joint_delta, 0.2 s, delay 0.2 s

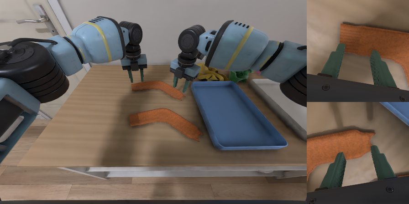R joints 134 22 -94 74 97 -91 94, 622 -128 817, 0 0 -100, -67 -74 0, 43. L joints 135 5 -100 43 102 -89 46, 686 86 816, 0 0 -100, 15 -99 0, 43. Torso joints 245. Base. Head 0 49. Camera 241 0 1142, 66 0 -75, 0 -100 0

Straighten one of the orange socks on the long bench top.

R469495493495478525508495 L470500499491483523502495 B500500500 E500500
